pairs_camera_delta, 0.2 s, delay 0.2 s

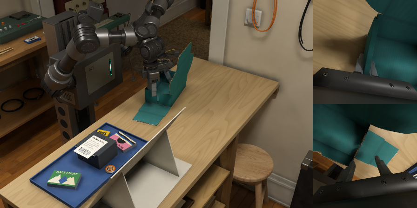R -22 -67 1747, 2 82 57, 30 54 -79, 58. L 80 -124 1976, 40 84 36, -40 52 -76, 9. Base. Camera 1879, -1 -83 -56

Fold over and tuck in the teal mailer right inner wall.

R: position x=-8 y=+9 z=-12 rotation rx=+0.2 ry=-14.9 rz=-10.6 grip=+12 | L: position x=+2 y=+4 z=+3 rotation rx=-0.2 ry=+0.1 rz=-0.4 grip=-2 | base forward=+0 left=+0 turn_left=+0.0
